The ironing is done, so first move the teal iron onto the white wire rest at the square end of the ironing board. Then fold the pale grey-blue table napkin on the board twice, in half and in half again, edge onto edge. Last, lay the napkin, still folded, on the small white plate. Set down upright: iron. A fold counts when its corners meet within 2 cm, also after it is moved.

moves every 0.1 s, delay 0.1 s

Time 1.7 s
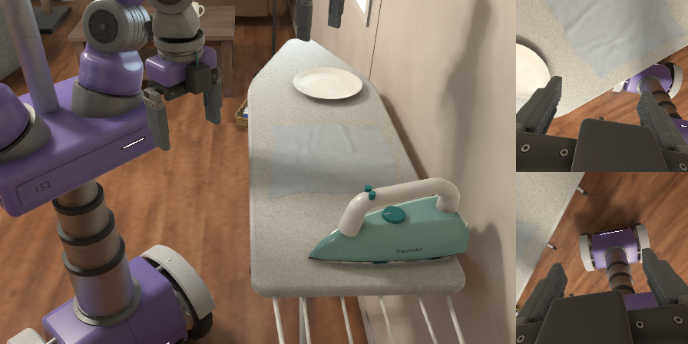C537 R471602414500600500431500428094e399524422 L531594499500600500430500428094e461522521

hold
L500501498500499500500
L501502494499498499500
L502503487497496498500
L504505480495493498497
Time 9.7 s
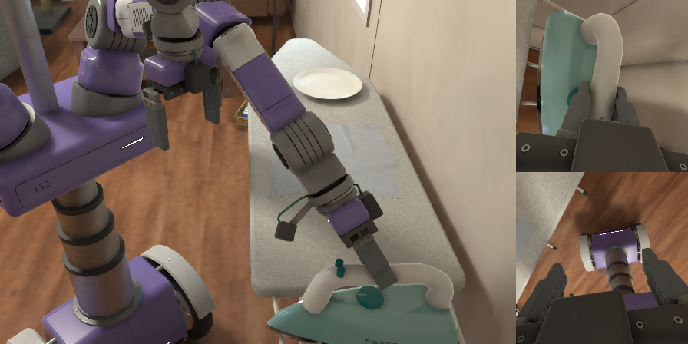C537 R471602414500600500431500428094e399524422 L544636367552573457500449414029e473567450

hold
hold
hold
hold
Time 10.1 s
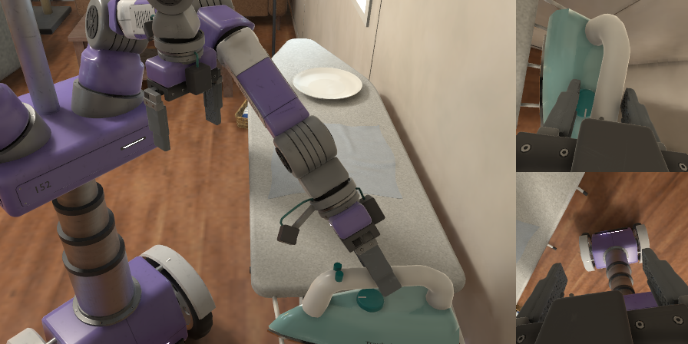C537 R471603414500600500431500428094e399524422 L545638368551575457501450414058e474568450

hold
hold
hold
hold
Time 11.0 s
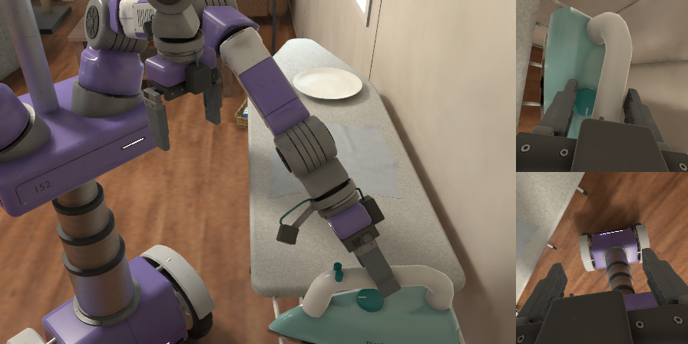C537 R471602414500600500431500428094e399524422 L545638368551575458502450414058e476569452

Le510504508
Le511506508
Le510507508
Le511508509
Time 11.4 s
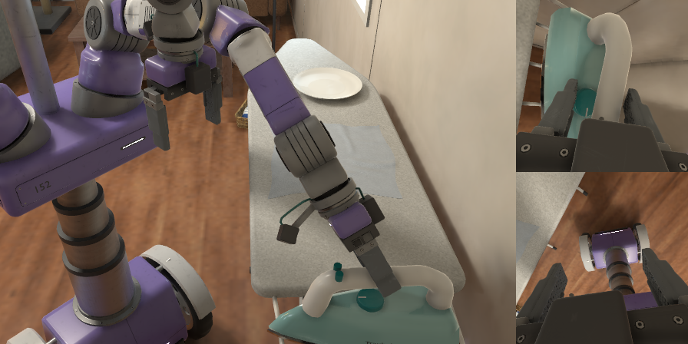C537 R471602414500600500431500428094e399524422 L545638368551575458502450413058e480570455

Le510508508
L500500500e509508508
Le509510507
R501500501 L499500500e509511508
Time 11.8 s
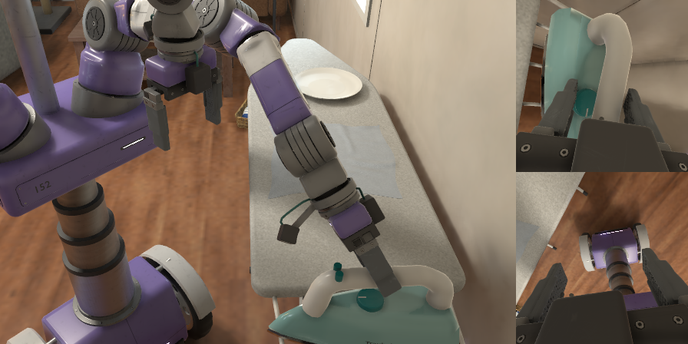C537 R471602414500600500431500428094e399524422 L545638368551575458502450413058e485575459

R505502505500498499500 L496494504e507499510
R511504510499496498500 L490485508e505483514
R519507518499494498500 L483474515
R525510525499492497500 L479468522501500500500
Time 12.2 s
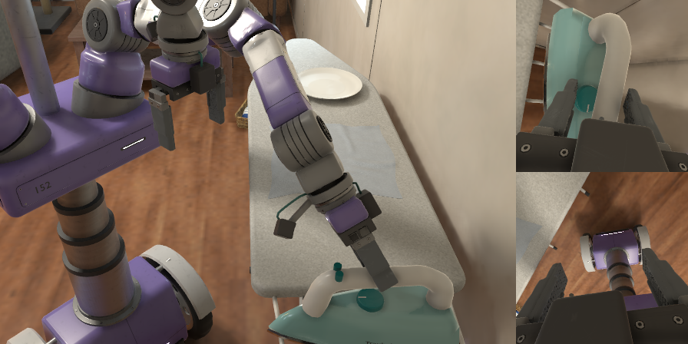C537 R474603417502600499433501425094e402526424 L542634370551575457501450414058e488569465

R528518526498490495500 L491478535504501502500
R527524525498488494500 L506493546508501503500
R525528523498488494500 L517506551510501504500
R524529520498488494500 L521511552511501504500
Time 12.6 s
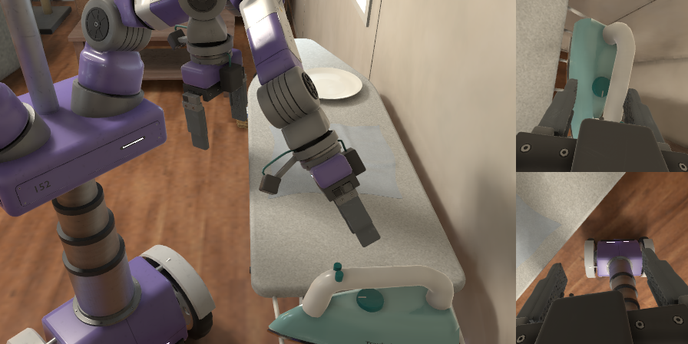C537 R484610427508600498444503417094e409529427 L539626384550578461501455411058e489559475

R522529520498488495500 L523513552512502504500e511502527
R521529520498488495500 L523513552512502504500
R521529520498488494500 L524513552511501504500
R521528519498488494479 L523514551510501504490
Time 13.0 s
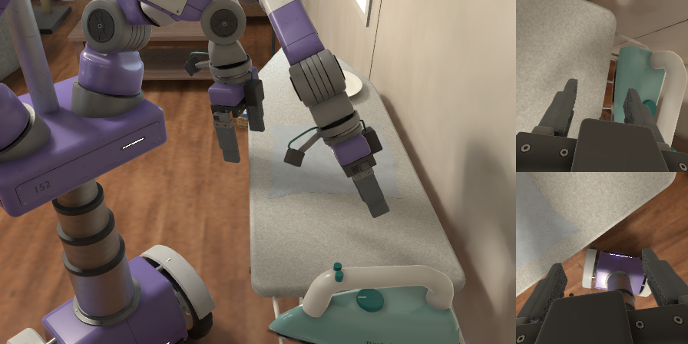C537 R495625436517599497462503408094e419536431 L550632409544587475501472404058e494559489

R521528519498489494500 L522517550510501504500
R522528519498488494460 L522519550509501503482e509510520
R521528519498488494500 L522521549509501503500
R520527519498488495460 L522522549509501503490
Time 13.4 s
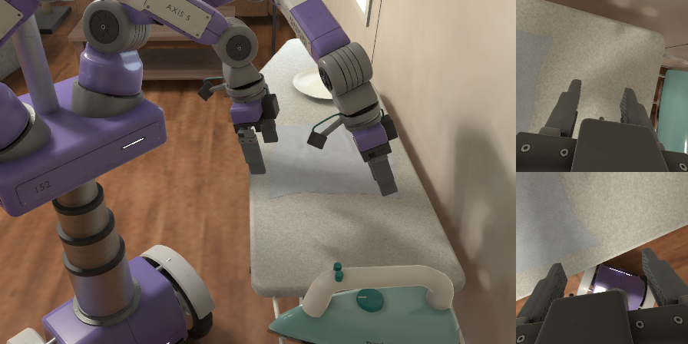C537 R503635444524597497477503403094e425542434 L558638427539591486501484401043e497561495

R519525518498489495460 L520521546508501503500
R518524517498490495462 L519519543507501502497
R514519513498492496500 L515515533506501502500
R509512509499494497500 L510510523504500501500
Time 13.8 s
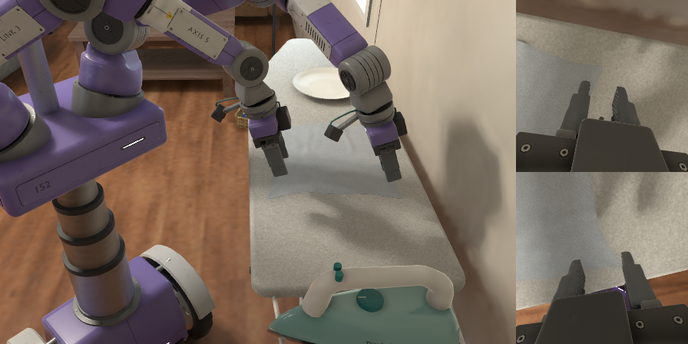C537 R513648452532595499495501400033e433552439 L568648449535594497499497400030e500567502

R505506504 L504504511
L501501503501500500500
hold
L500500499
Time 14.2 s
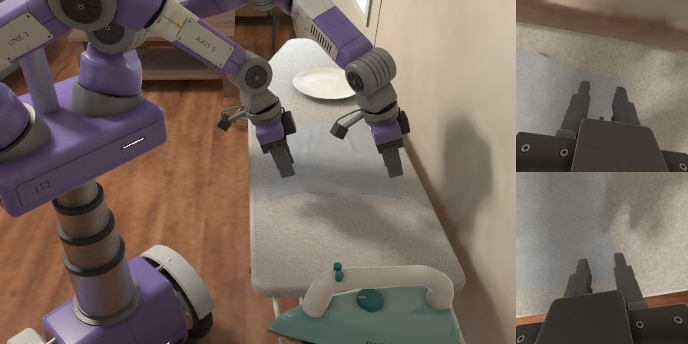C537 R514650454534594500499500400031e433553439 L570650453534594500499500400030e500568503

hold
L500499500
hold
hold
hold
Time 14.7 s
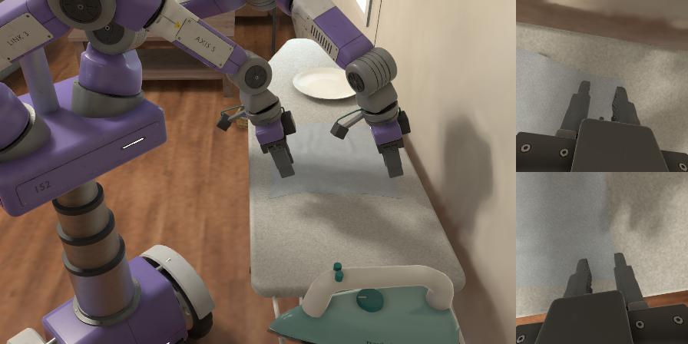C537 R514650454534594500499500400031e433553439 L570650453534594500499500400030e500568503

R499508501 L501508499
R498516502500501500500 L501516499500501500500e504512500
R499522502 L501521500
R500521501 L501521501
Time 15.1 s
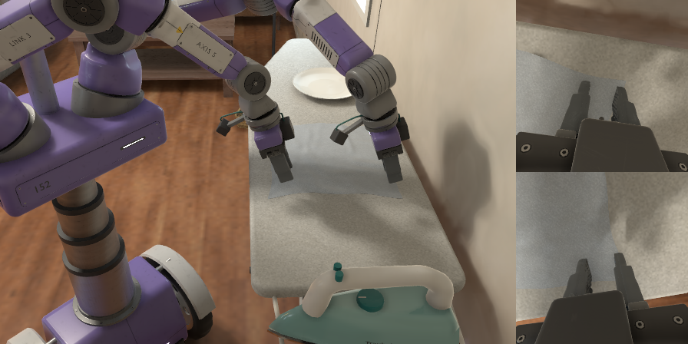C537 R514654454534594499498500400031e434555440 L570654453534594499498500400030e501570502

R500516499 L500517500
R500510499 L500510499
R500508500 L500508500
R500507500 L500507500
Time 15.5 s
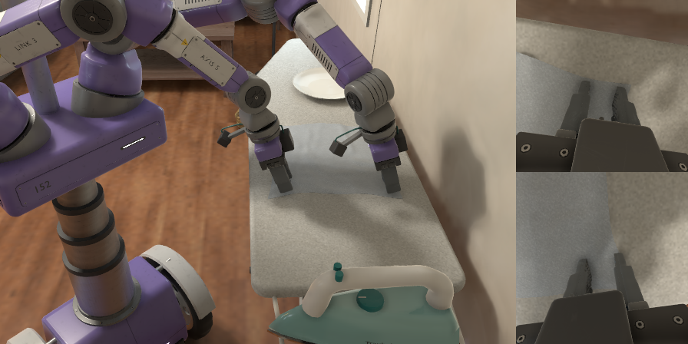C537 R514661454534594499498500400031e437559441 L571661453534594499498500400030e502574501

R500505500 L500506500
hold
R500505500500500501490 L500506500500500501490
R500505500500500501490 L500506500500500501490
R500505500500500500490 L500506500500500500490
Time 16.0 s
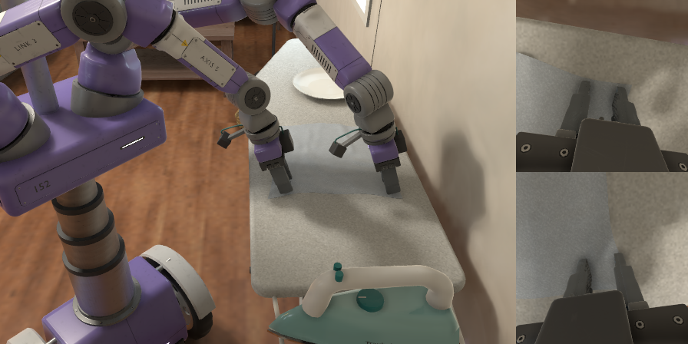C537 R514661454534594499498500400031e437559442 L570661453534594499498500400030e502575501

hold
R499505500500500501490 L500506501500501501490
R499506500500500501490 L500506501500501501490
R500506501501500501494 L500506501500500501490
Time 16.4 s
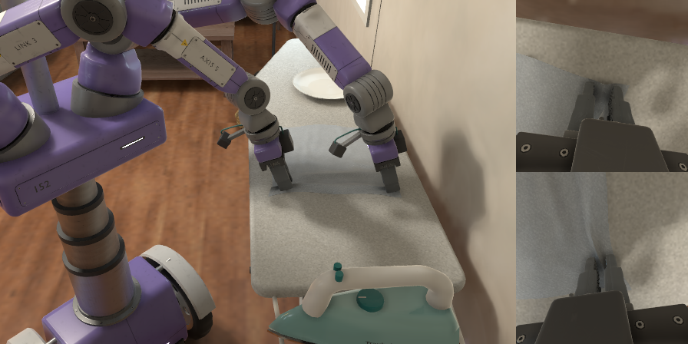C537 R514661454535594499498500400012e437559442 L570661453535594499498500400020e502575502

R499505500501500501494 L500506500500500500490
R499506501 L500506500500500500494
R500506501500500501495 L500506500500500501495
L500506501501500501495
